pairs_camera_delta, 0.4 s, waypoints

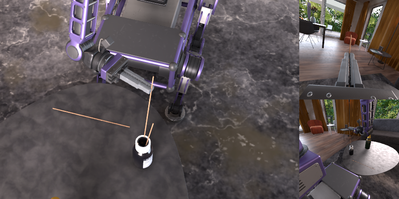R -4 -32 1396, 82 49 -28, -56 61 -56, 2. Camera 1971, 3 -52 -85

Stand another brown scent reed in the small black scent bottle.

position x=-1 y=+6 z=+8 rotation rx=+0.0 ry=-0.1 rz=+0.0 grip=-2
